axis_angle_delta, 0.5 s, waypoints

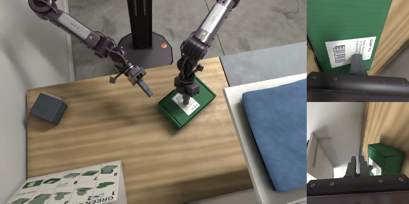R 672 25 177, 76 60 -26, -20 -16 -97, 8. L 690 190 95, 48 5 -87, 71 56 43, 0. Base. Camera 1017 13 1054, -33 3 -94, 6 100 1

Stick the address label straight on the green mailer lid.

right position: 0.3 -0.3 0.2; rotation: -0.72 -0.69 -0.06 0.1; gripper: 0.9
left position: -0.1 -0.1 -0.2; rotation: -0.29 0.95 -0.13 0.2
base: 0.0 0.0 0.0
